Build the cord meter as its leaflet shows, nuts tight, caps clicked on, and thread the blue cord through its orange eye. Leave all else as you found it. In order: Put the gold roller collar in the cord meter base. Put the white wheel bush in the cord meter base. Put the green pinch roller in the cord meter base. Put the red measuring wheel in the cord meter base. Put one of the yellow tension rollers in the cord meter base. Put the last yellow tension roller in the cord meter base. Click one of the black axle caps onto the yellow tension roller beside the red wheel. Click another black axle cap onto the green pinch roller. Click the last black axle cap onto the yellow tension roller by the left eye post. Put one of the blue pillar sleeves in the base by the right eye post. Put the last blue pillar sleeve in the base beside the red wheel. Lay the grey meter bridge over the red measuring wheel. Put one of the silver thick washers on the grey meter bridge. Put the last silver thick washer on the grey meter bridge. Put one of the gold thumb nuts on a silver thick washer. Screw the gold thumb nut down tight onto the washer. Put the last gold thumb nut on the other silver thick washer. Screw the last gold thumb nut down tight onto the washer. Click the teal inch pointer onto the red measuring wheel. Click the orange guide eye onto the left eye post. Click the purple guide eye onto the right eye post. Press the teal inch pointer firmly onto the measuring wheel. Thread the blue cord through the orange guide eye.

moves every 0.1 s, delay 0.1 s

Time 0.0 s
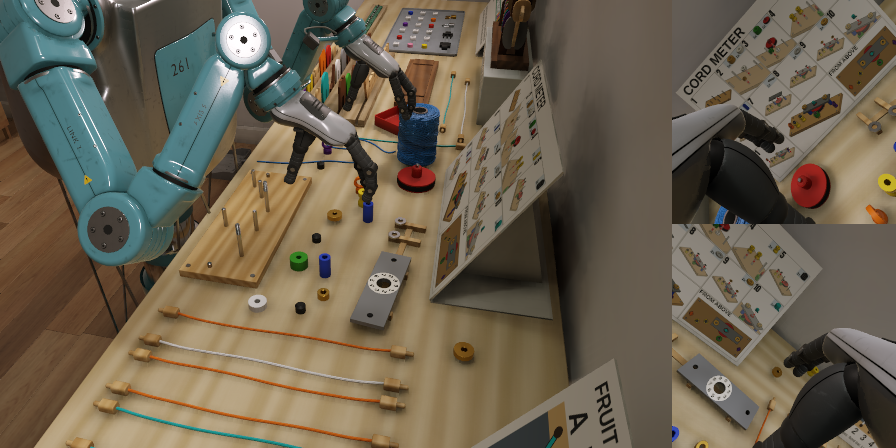C536 R496605419500600500595500470096t515488623i521606624m504606625e431608396 L518615502500600500405500530096t515512623i521394624m504394625e462624538

hold
B495499500
B484496500
B469493500
B456491500
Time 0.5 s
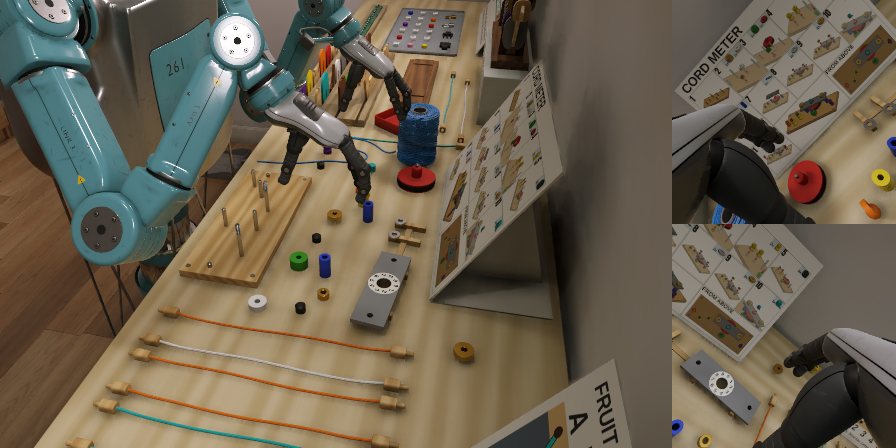C536 R492605419500600500595500470096t515488623i521606624m504606625e428608396 L514616503500600500405500530096t515512623i521394624m504394625e459624538

B449489500
B449489500
B455490500
B465492500
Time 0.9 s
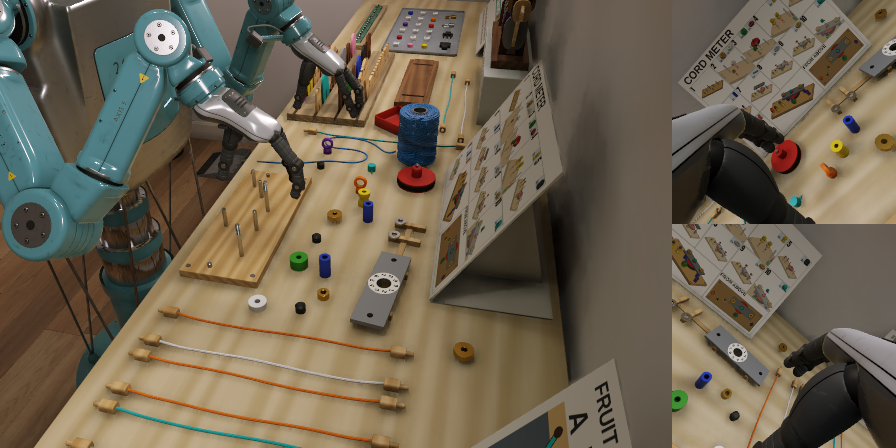C536 R468605421500600500595500470096t515488623i521606624m504606625e407608398 L490615505500600500405500530096t515512623i521394624m504394625e437624540

B480496500
hold
hold
hold
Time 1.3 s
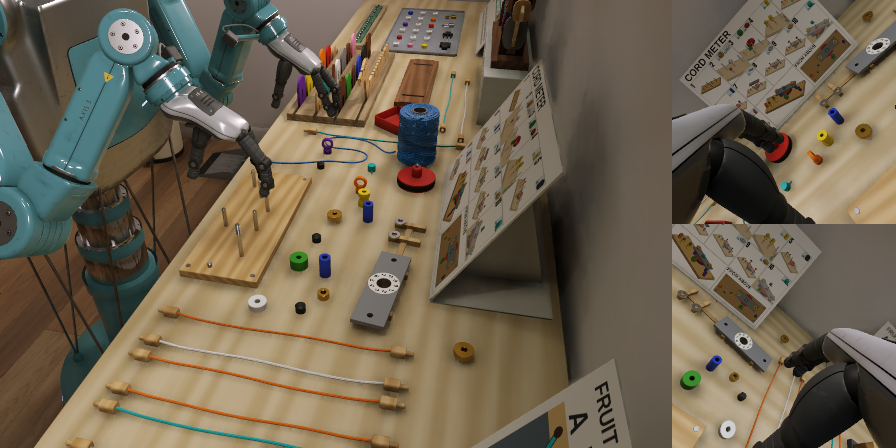C536 R461605422500600500595500470096t515488623i521606624m504606625e396608399 L482615506500600500405500530096t515512623i521394624m504394625e426624541

hold
hold
hold
hold
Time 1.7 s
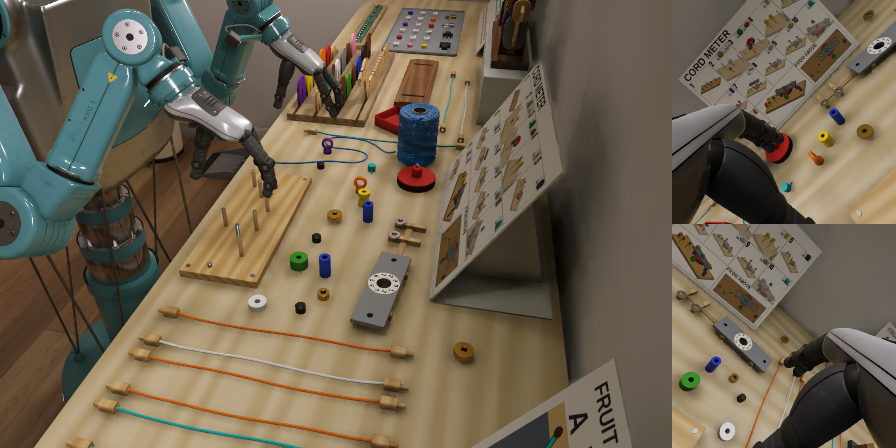C536 R461605422500600500595500470096t515488623i521606624m504606625e397608399 L483615506500600500405500530096t515512623i521394624m504394625e427624541

hold
R504505500500499500500t500501500i500499500m500498500e497497494
R509511499500498500500t500504501i500498501m500499500e494495490
R514517498500496500500t500518504i500488503m500492500e493498493
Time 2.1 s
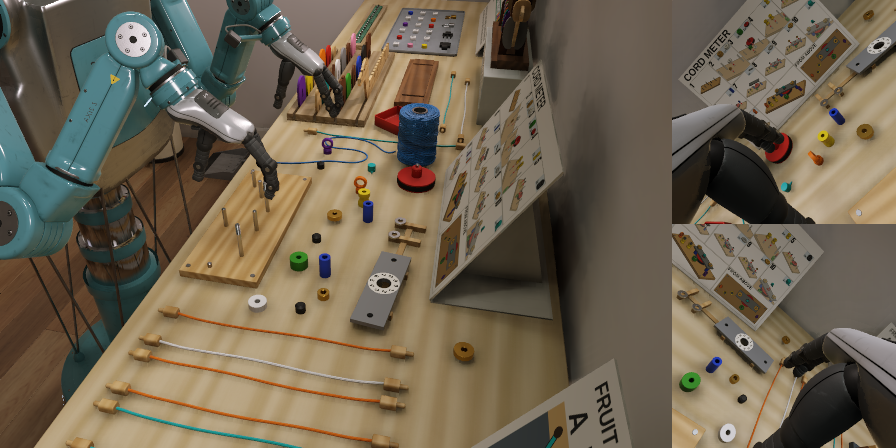C536 R463607422500600500596500471096t515489623i521605625m504605625e396607398 L483615506500600500405500530096t515512623i521394624m504394625e427624541

R517521498500495500500t500507501i500493501m500495500
R520526497500494500500t500509500i500490500m500492500
R522529497500494499500t500505499i500493499m500489500
R523530497500494499500t500507499i500491499m500488500
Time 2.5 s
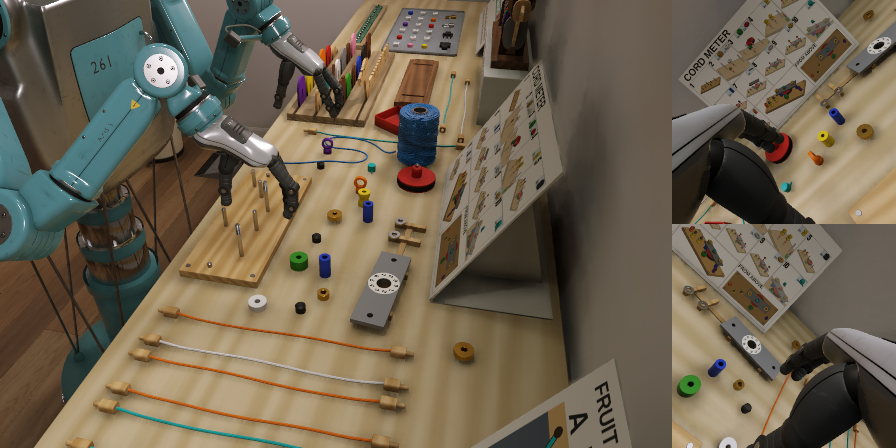C536 R469615421499600500597500477082t515500625i521595626m504599625e394607397 L483615506500600500405500530096t515512623i521394624m504394625e427624541

R524530498500494499500t500509500i500490500m500488500
R524530498500493500500t500509500i500489500m500488500
R523530498500493500500t500510500i500488500m500488500
R524530497500494499500t500509500i500494500m500489500
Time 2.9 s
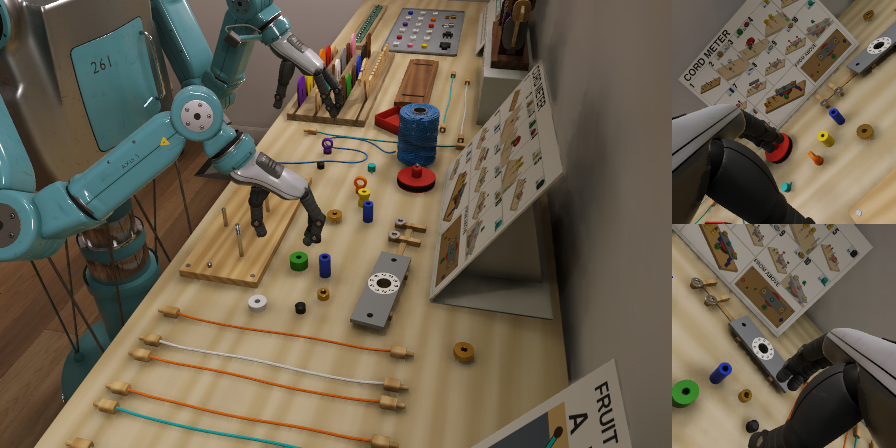C536 R480629420499600500599501488054t515512625i521580626m504581625e394609399 L483615505500600500405500530096t515512623i521394624m504394625e427624541

R523529498500494499500t500508500i500495500m500495500
R521526498500494499500t500503500i500497500m500497500
R517522499500495499500
R512516499500496499500t500507498i500494499m500496499
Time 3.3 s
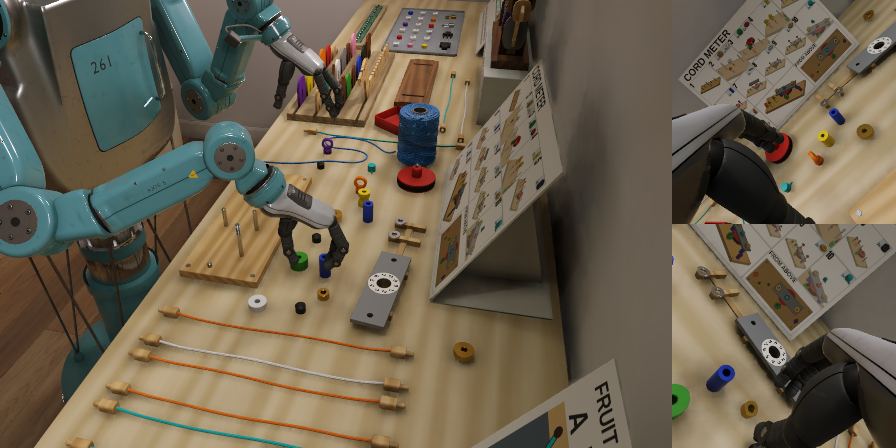C536 R490641419499600500600501496039t515520625i521573626m504573625e397610402 L483615505500600500405500530096t515512623i521394624m504394625e427624541

R508510500t500502500i500499500m500499500
R505505500
hold
Rt500499500m500501500
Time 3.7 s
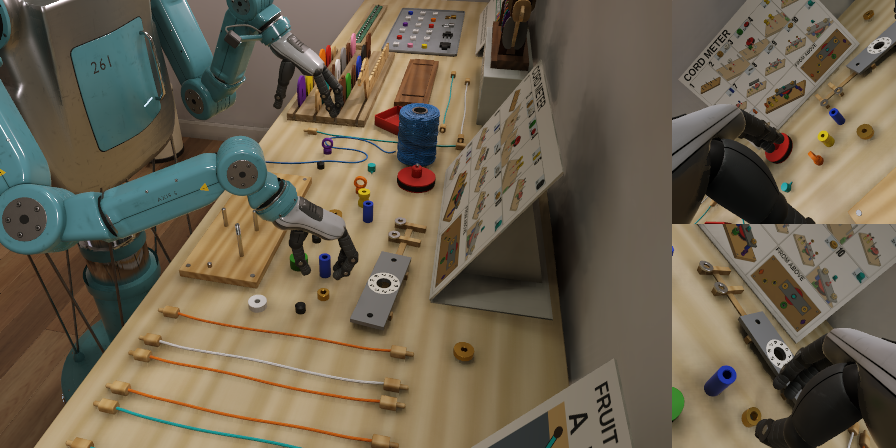C536 R493645419500600500600500499035t515522625i521571625m504572625e399610403 L483615505500600500405500530096t515512623i521394624m504394625e427624541

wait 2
R500501500
R500502500
R500504500
R500505500
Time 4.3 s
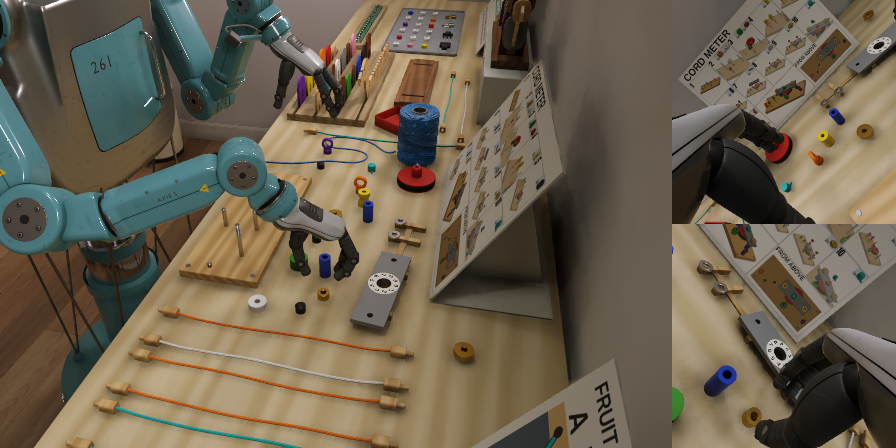C536 R493645419500600500600500499036t515521625i521572626m504572625e399610404 L483615505500600500405500530096t515512623i521394624m504394625e427624541

R500506500
R500506500
R500506500
R500506500501499500500
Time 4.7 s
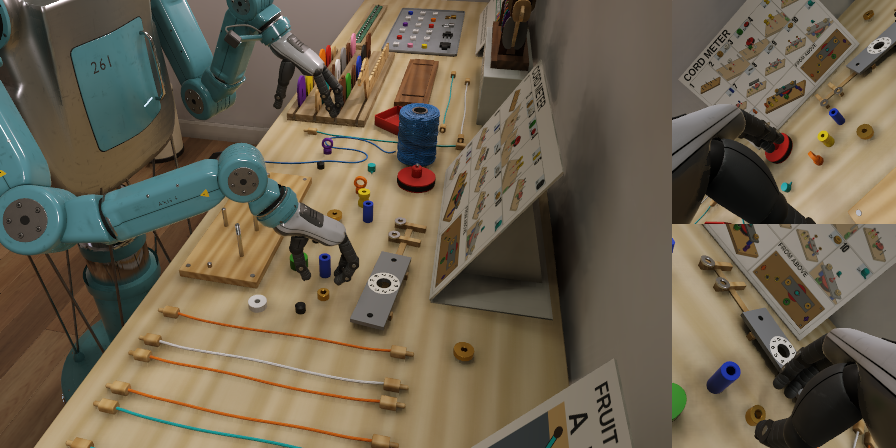C536 R493648419500600500600500499036t515521625i521572626m504572625e399610404 L483615505500600500405500530096t515512623i521394624m504394625e427624541

R499506501
R500505500500500500500
R500505500
R500506500
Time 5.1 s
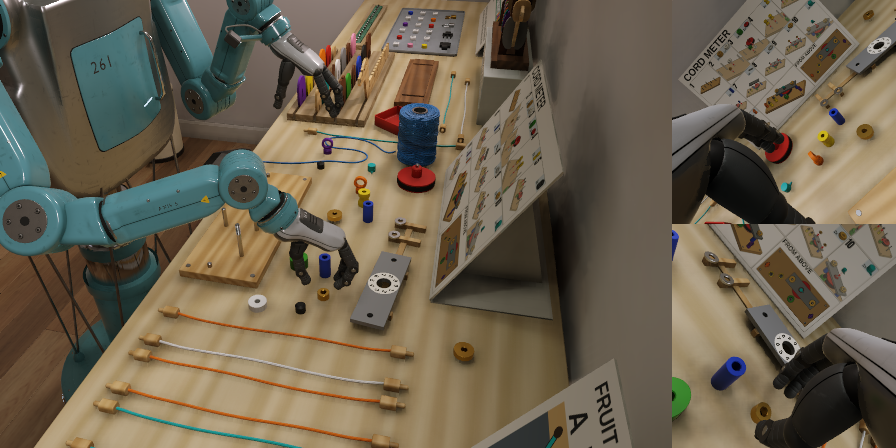C536 R493650419500600500600500500036t515521625i521572626m504572625e398611404 L483615505500600500405500530096t515512623i521394624m504394625e427624541

R500506500
R500506500
R500506500
R500506500
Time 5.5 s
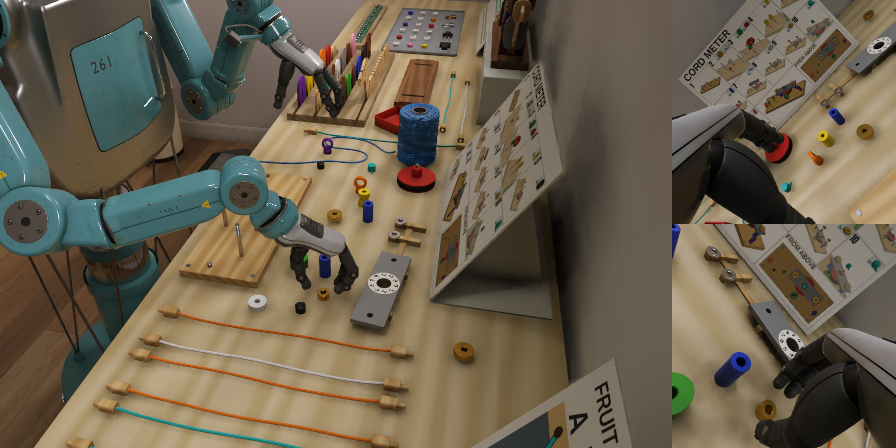C536 R493652419500600500600500500036t515521625i521572626m504572625e398611405 L483615505500600500405500530096t515512623i521394624m504394625e427624541

R500506501
R500505501
R500504500
hold
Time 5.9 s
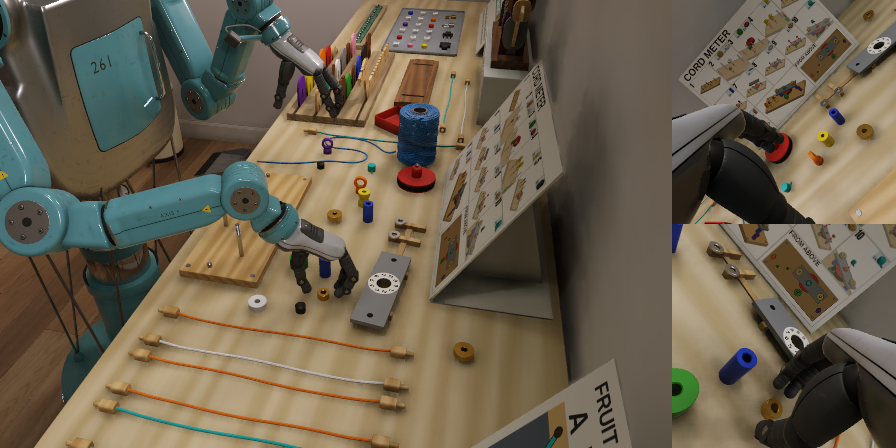C536 R493655420500600500600500500036t515521625i521572626m504572625e398612406 L483615505500600500405500530096t515512623i521394624m504394625e427624541

R500501500
R500501500
R500502500
hold
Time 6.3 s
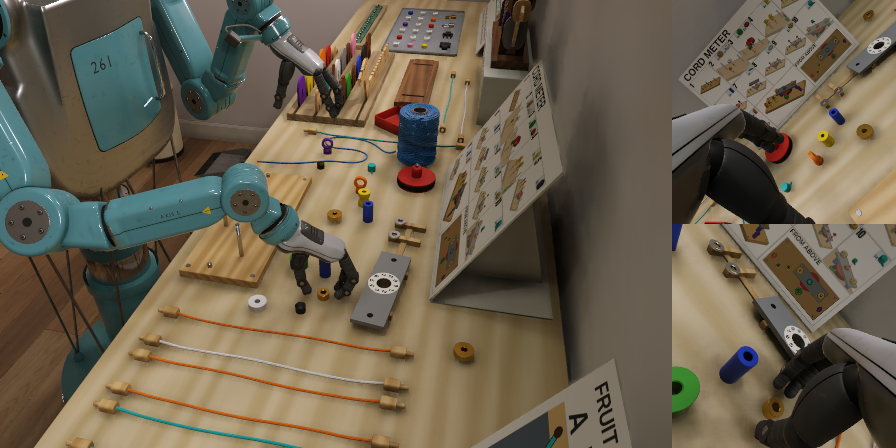C536 R493656420500600500600500500036t515521625i521572626m504572625e398612406 L483615505500600500405500530096t515512623i521394624m504394625e427624541

R500501500
R500501500
R500502500
hold
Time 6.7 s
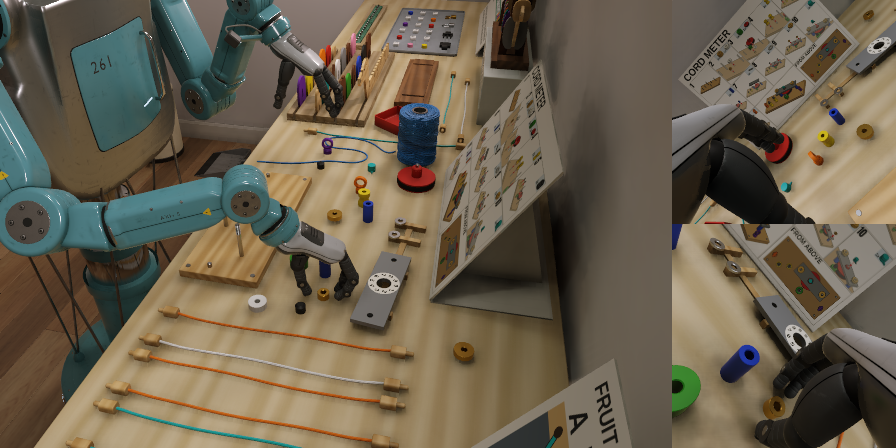C536 R493656420500600500600500500036t515521625i521572626m504572625e398612406 L483615505500600500405500530096t515512623i521394624m504394625e427624541

R500501500
R500501500
R499502500
hold
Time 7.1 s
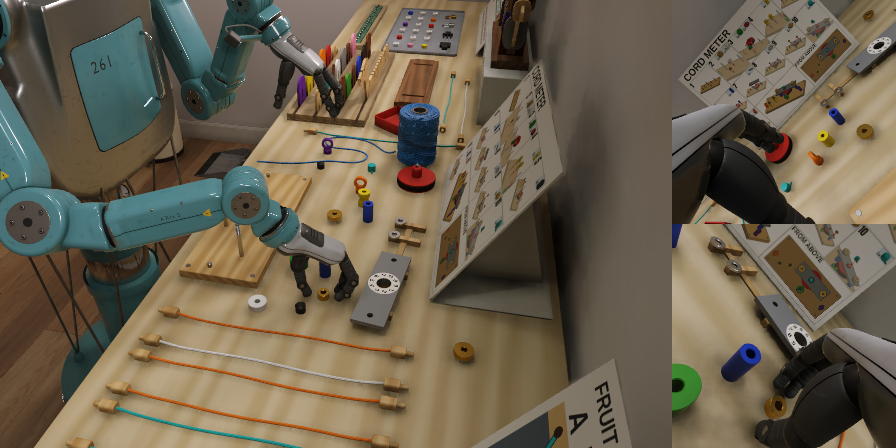C536 R493657420500600500600500500036t515521625i521572626m504572625e398612406 L483615505500600500405500530096t515512623i521394624m504394625e427624541

R500502500
R500500500
R500500500
hold
hold
Ri500501500
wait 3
R500499500t500505500i500495500m500496500
Rm500495500
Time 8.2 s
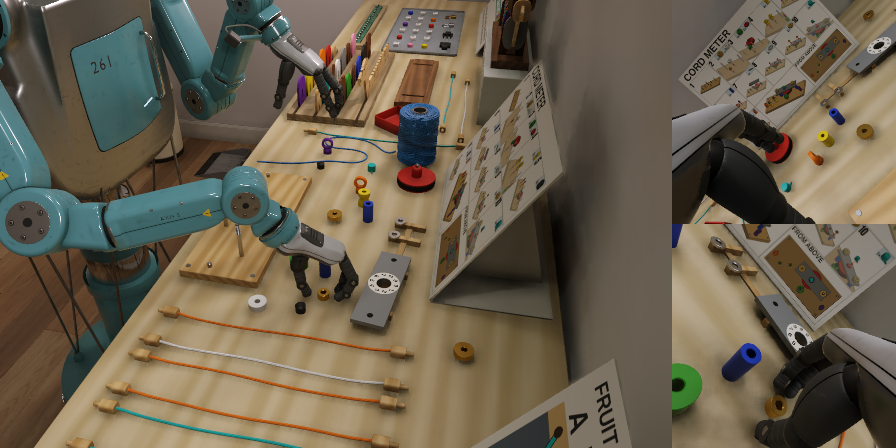C536 R493657420500600500600500500036t515521624i521572626m504572625e397612406 L483615505500600500405500530096t515512623i521394624m504394625e427624541

Rt500505500i500494500m500495500
Rt500505500i500494500m500495500
Rt500504500i500494500m500495500
Rt500504500i500494500m500495500
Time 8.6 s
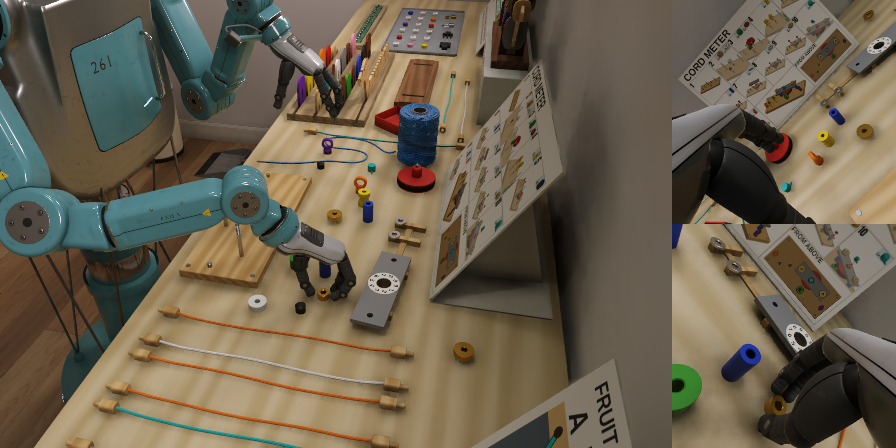C536 R493657420500600500600500500024t515527624i521566626m504567625e397612406 L483615505500600500405500530096t515512623i521394624m504394625e427624541

Rt500504500i500494500m500495500
Rt500504500i500494500m500495500
Rt499500500i500499500m500495500
Rt500503499i500497499m500499500
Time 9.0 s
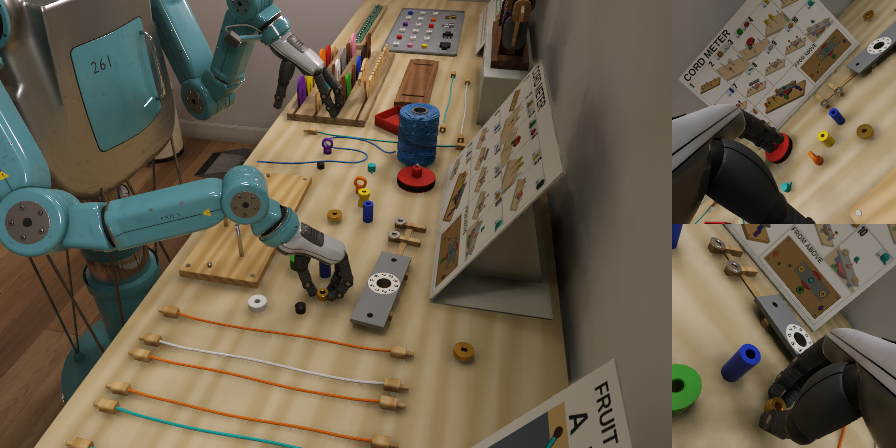C536 R493656420500600500600500500014t515531625i521559626m504560626e397612406 L483615505500600500405500530096t515512623i521394624m504394625e427624541

Rt501510497i500494498m500499499
Rt501514496i499492497m500498498
Rt501512497m500497498
Rm500495498
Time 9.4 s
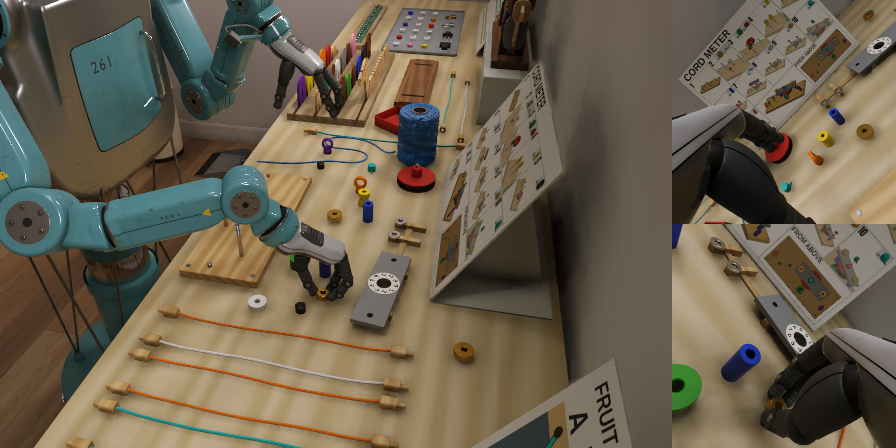C536 R493657420500600500600500500011t515533624i521557625m504561625e397612406 L483615505500600500405500530096t515512623i521394624m504394625e427624541

hold
Ri500493498
hold
R500498500
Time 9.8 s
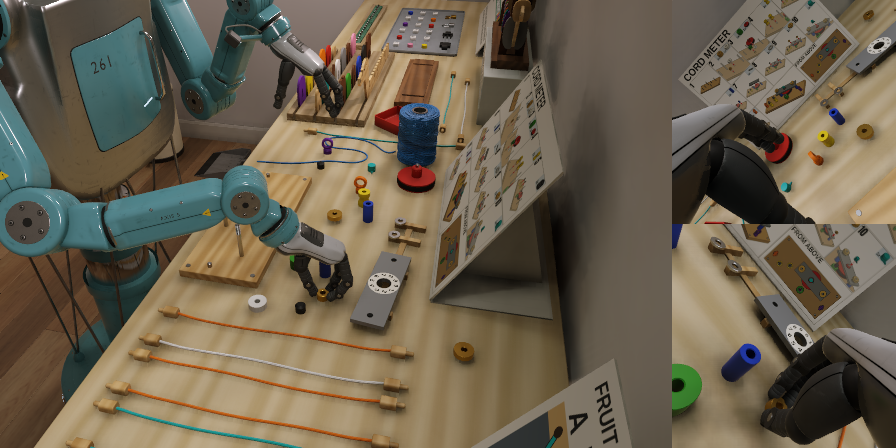C536 R493657420500600500600500500011t515533624i521557625m504560625e397612406 L483615505500600500405500530096t515512623i521394624m504394625e427624541

R500493500
R501486500
R501480500
R499476501
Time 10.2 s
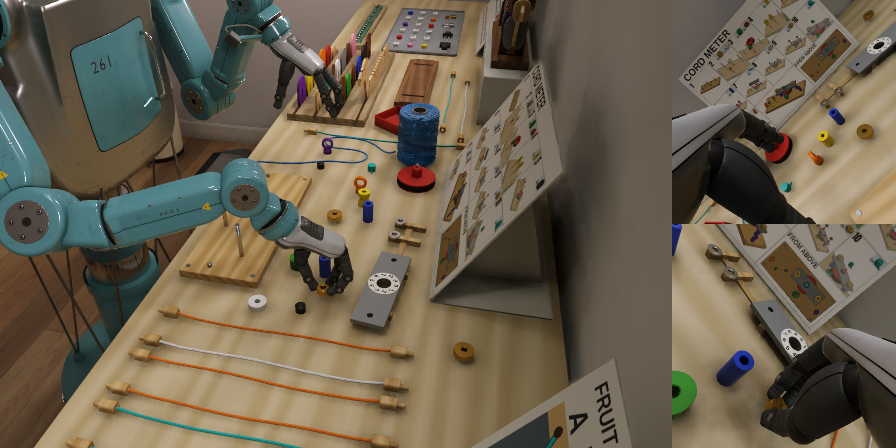C536 R493653420500600500600500500011t515533624i521557625m504560625e398612405 L483615505500600500405500530096t515512623i521394624m504394625e427624541

R496474504500498500500
R492476508500496500500
R486481513500494501500
R481486517500493501500
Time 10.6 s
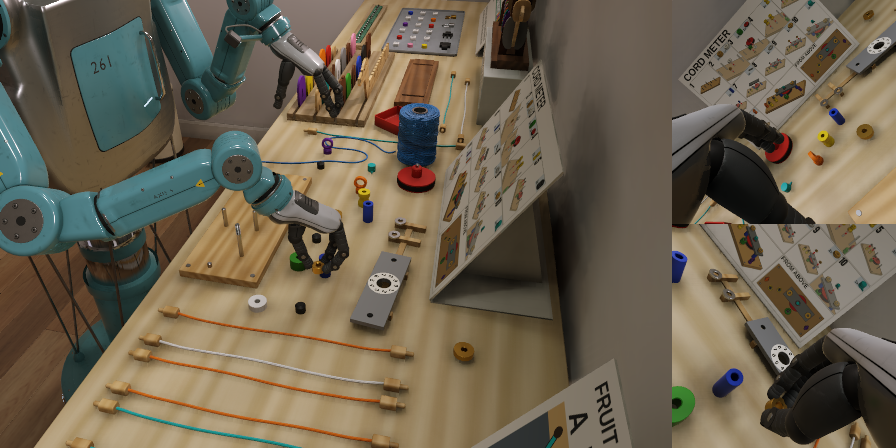C536 R490642422500600500600500503011t515533624i521557625m504560625e398610403 L483615505500600500405500530096t515512623i521394624m504394625e427624541

R478489521500492500500t500512496m501495498
R477489522500492500500t501514496i499492497m501494498
R477490521500492501500t501515495i499491496m501494497
R478490521501491501500t501515495
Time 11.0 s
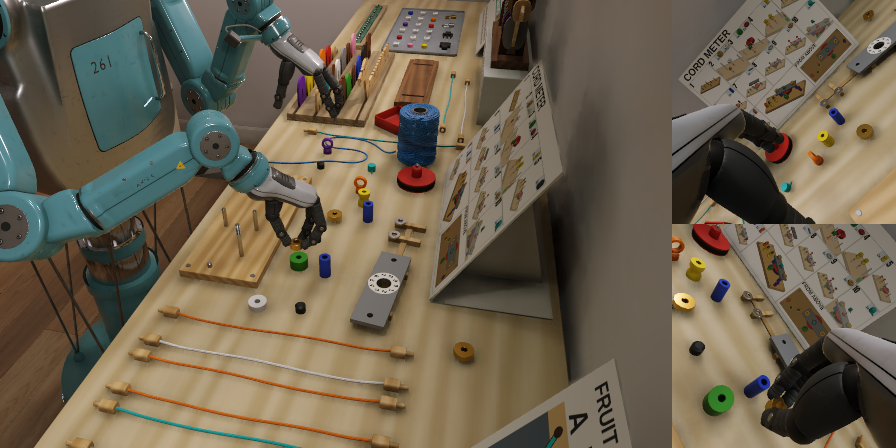C536 R482638429500600500599500513011t515533624i521557625m504560625e394611401 L483615505500600500405500530096t515512623i521394624m504394625e427624541

R478490522501491500500i499492497m500493497
R478491521500492500500m500492497
R478494522500492501500t500510497i500497499m500493497
R477497522500493501500t500509497
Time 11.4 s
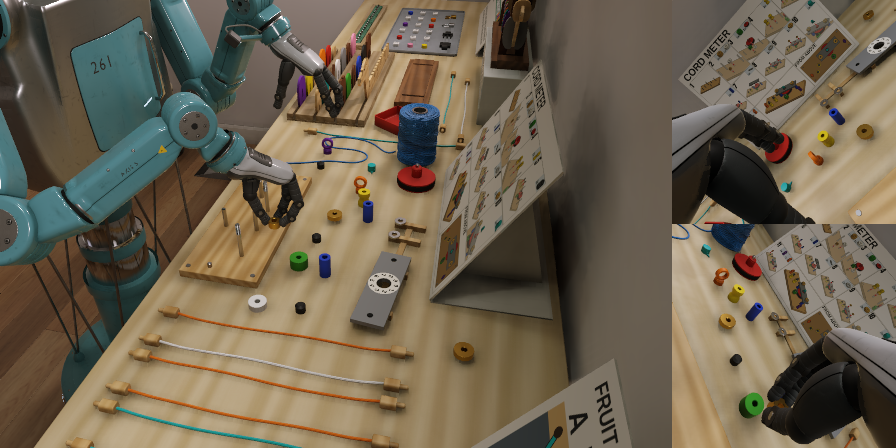C536 R471633440500600500596500527008t515534624i521554624m504561625e390612400 L483615505500600500405500530096t515512623i521394624m504394625e427624541

R477498523500494500500
R477500523500494500500
R477501523500494501500
R476501523500494501500
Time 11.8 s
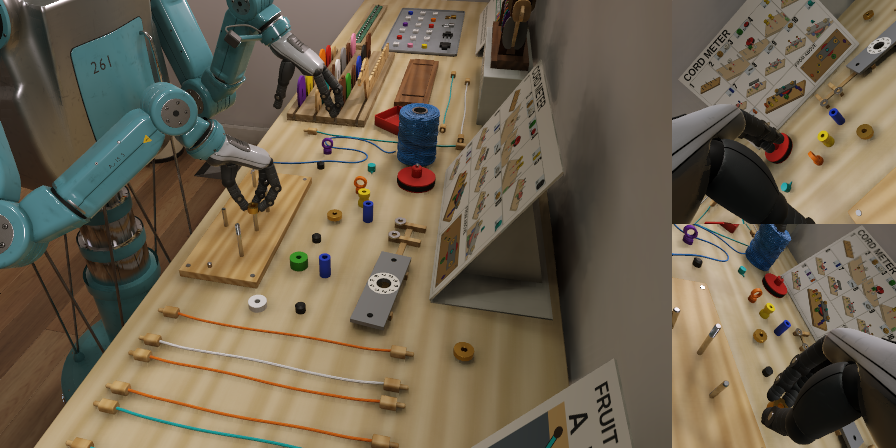C536 R461633449500600500593500536008t515534624i521555624m503560625e386614400 L483615505500600500405500530096t515512623i521394624m504394625e427624541

R476501523501494500500
R477501523501494500500
R478502523500495501500
R481504521500495501500
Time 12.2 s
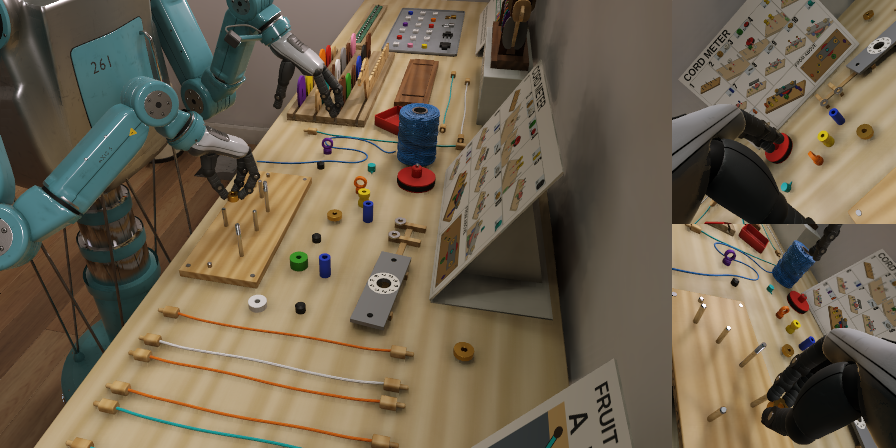C536 R451633459500600500590500544008t515534624i521555624m503560625e383616402 L483615505500600500405500530096t515512623i521394624m504394625e427624541

R488510514t500511497
R494513506
R497513502500499500500
R499509500t500512497i499496499m501492497
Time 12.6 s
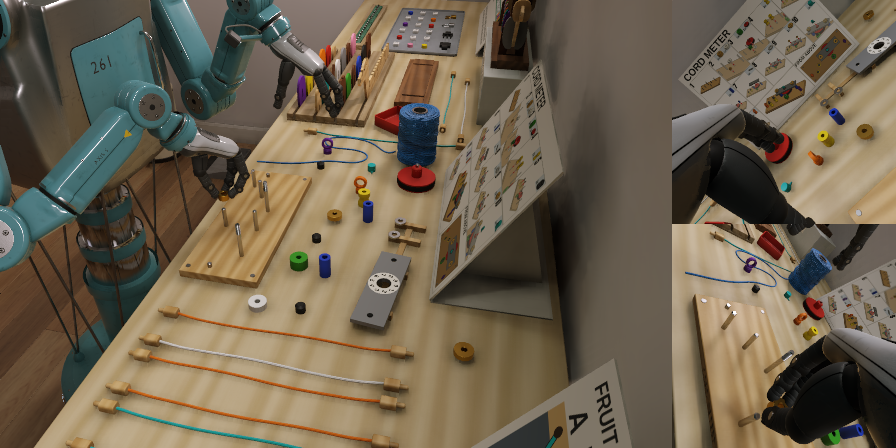C536 R446637464499600500588501547008t515534624i521555624m503560625e380618404 L483615505500600500405500530096t515512623i521394624m504394625e427624541

R500505499
Rt500512496
Ri500495498m501491496
hold
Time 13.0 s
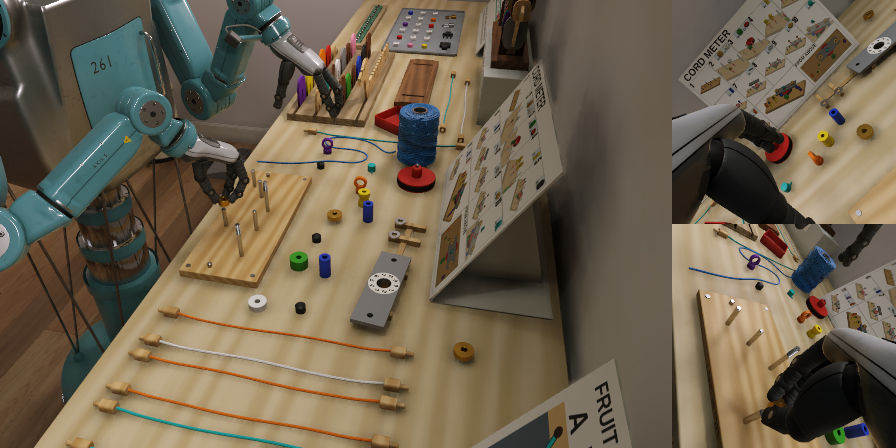C536 R446639464499600500588501548008t515535624i521555625m504561626e378618404 L483615505500600500405500530096t515512623i521394624m504394625e427624541

R500500501
R500502502
R499504502
R498505502
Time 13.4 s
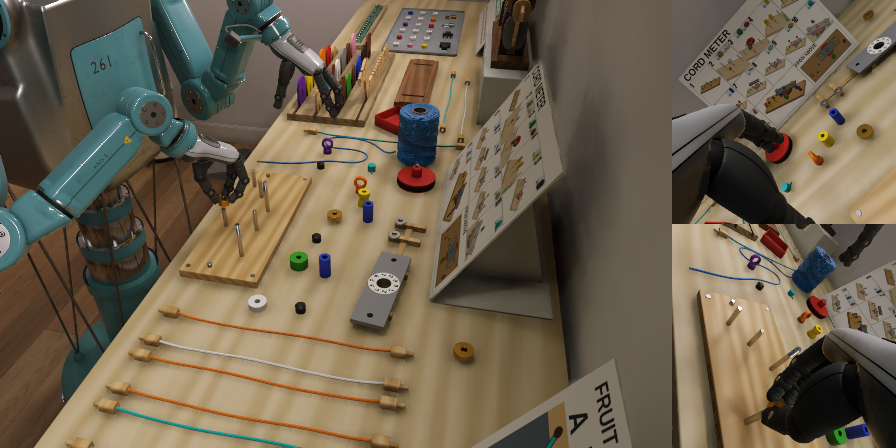C536 R446640464499600500588500548008t515534624i522554624m504561625e378619404 L483615505500600500405500530096t515512623i521394624m504394625e427624541

R498505502
R499504501
hold
R500502500
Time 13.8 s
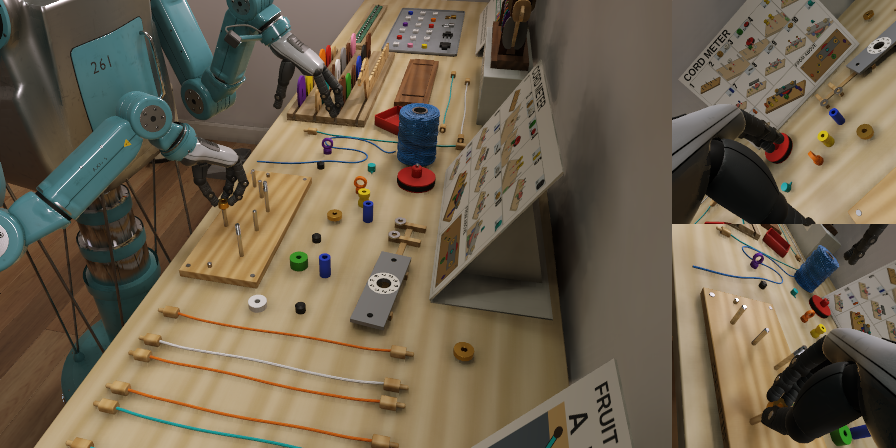C536 R445642465500600500588500548008t515534624i522554624m504561625e377619405 L483615505500600500405500530096t515512623i521394624m504394625e427624541

hold
R500502500
hold
R500502500
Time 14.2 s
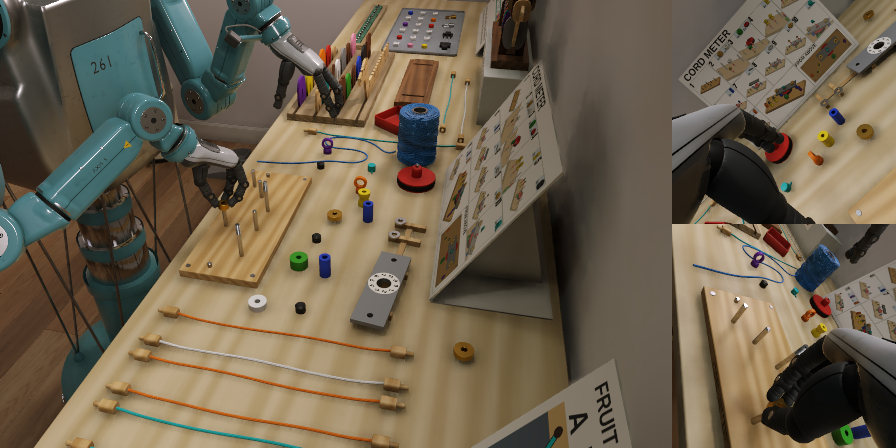C536 R445642465499600500588500548008t515534624i522554624m504561625e377619405 L483615505500600500405500530096t515512623i521394624m504394625e427624541

Ri499497499
R500501500
R500502500
hold
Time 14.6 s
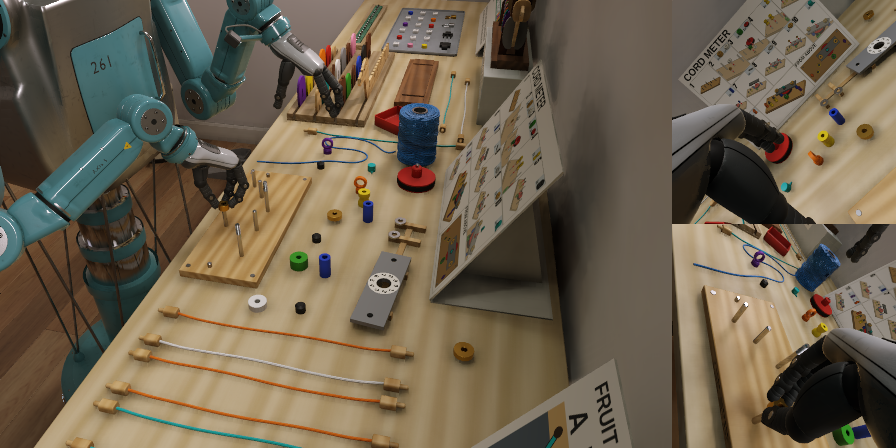C536 R445643465500600500588500548008t515534624i521554625m504561625e376619405 L483615505500600500405500530096t515512623i521394624m504394625e427624541

R500502499
hold
R500502500
hold
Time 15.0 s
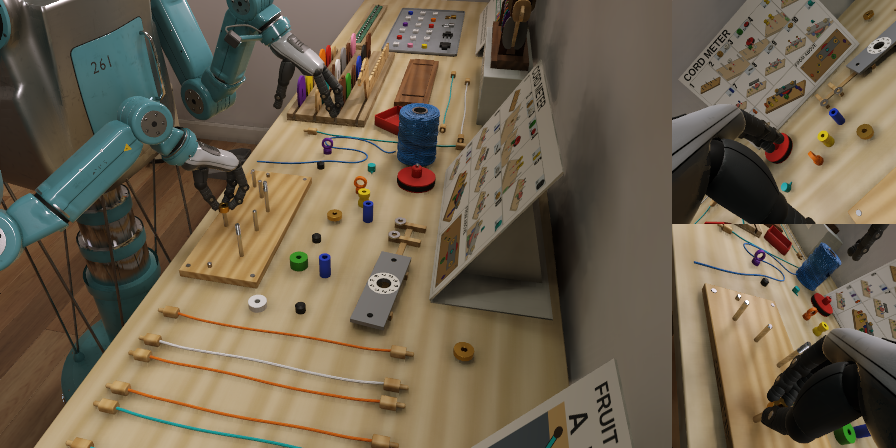C536 R445644465499600500588500548008t515534624i521554625m504561625e376619405 L483615505500600500405500530096t515512623i521394624m504394625e427624541

R500502500
R500503500
R500504500
R500505500
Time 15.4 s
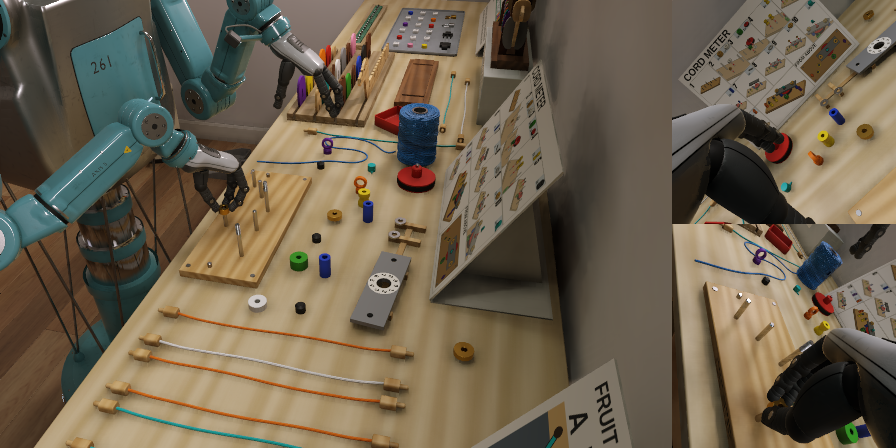C536 R445645465499600500588500548008t515534624i521554625m504561625e375619405 L483615505500600500405500530096t515512623i521394624m504394625e427624541

R500505500
R500505500
R500505500
R501505500m500490495
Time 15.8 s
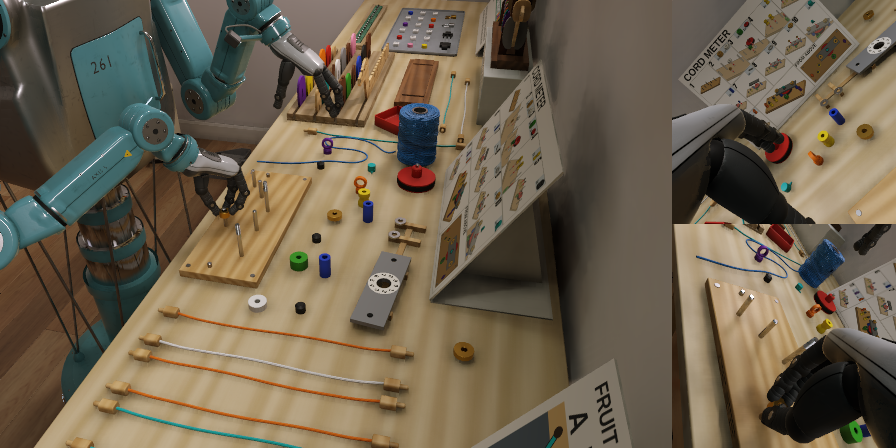C536 R445647465499600500588501548008t515534624i521554625m504561625e375620405 L483615505500600500405500530096t515512623i521394624m504394625e427624541

R501504500
R500504500
R500505500
R500505500
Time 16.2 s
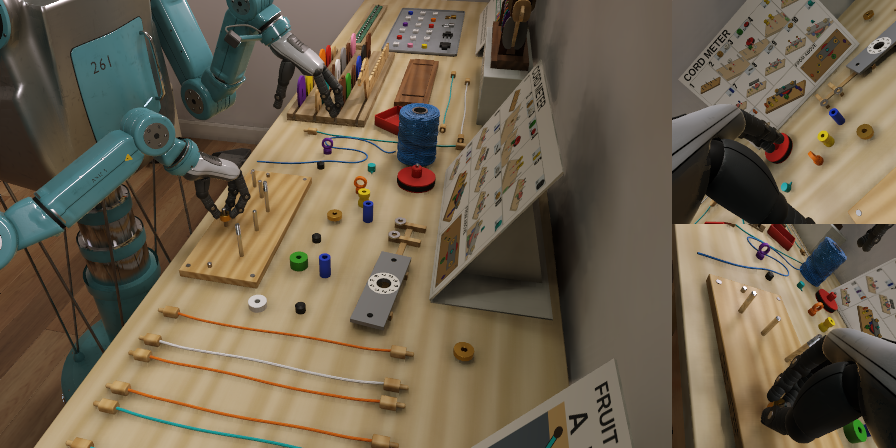C536 R445649465500600500588500548008t516534624i521554625m503560625e374620405 L483615505500600500405500530096t515512623i521394624m504394625e427624541

R500505500t499513496
R500505500
R500504500t499514495
R500503500
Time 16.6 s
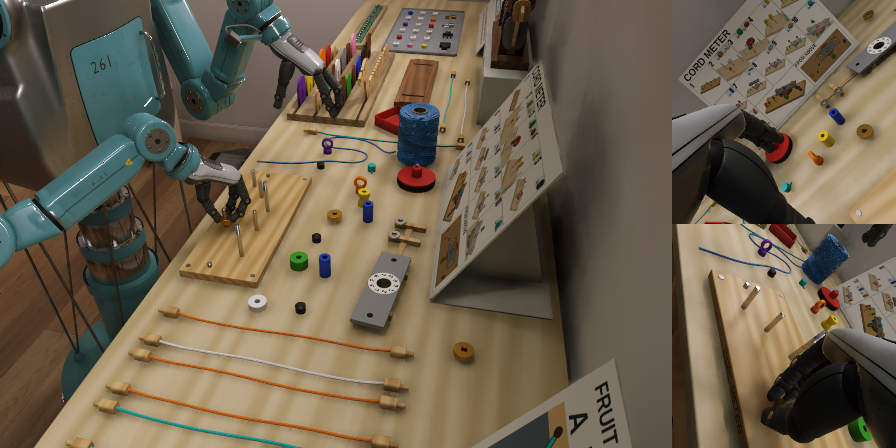C536 R445651465499600500588501548008t516534624i521554625m503560625e373620405 L483615505500600500405500530096t515512623i521394624m504394625e427624541

hold
R500501500
hold
R500501500
hold
R500502500
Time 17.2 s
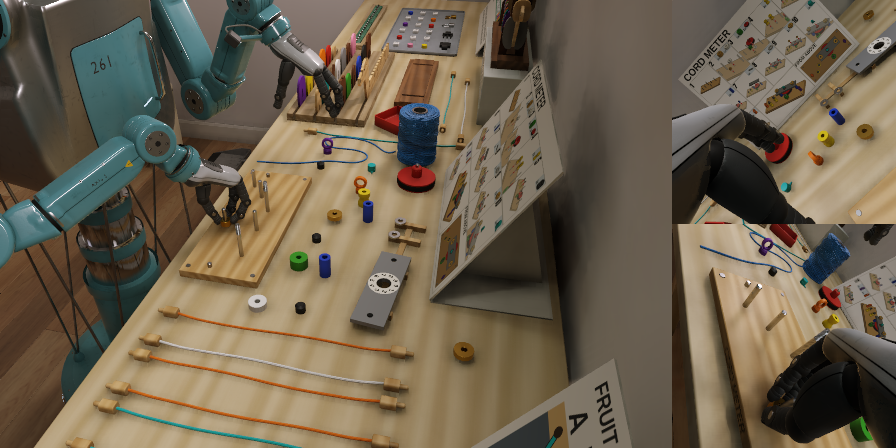C536 R445652465500600500588500548008t516535624i521554625m503560625e372620405 L483615505500600500405500530096t515512623i521394624m504394625e427624541

hold
R500502500
hold
R500501500
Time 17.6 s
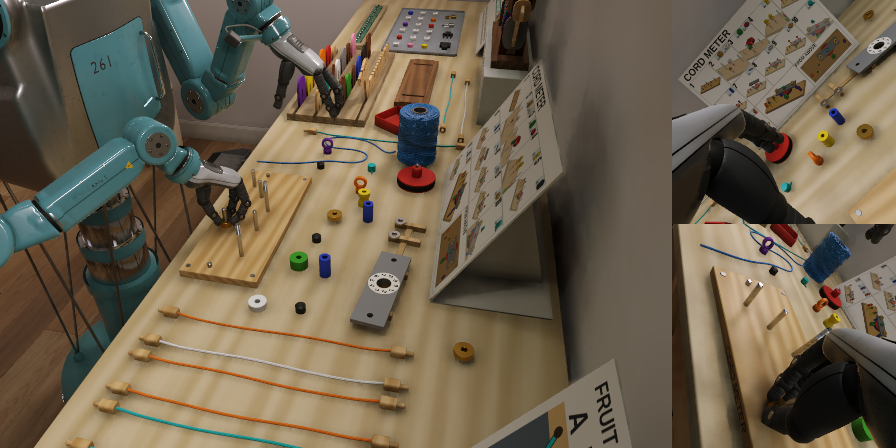C536 R445653465500600500588500548007t516535624i521554625m503560625e372620405 L483615505500600500405500530096t515512623i521394624m504394625e427624541

R500501500
hold
R500501500
hold
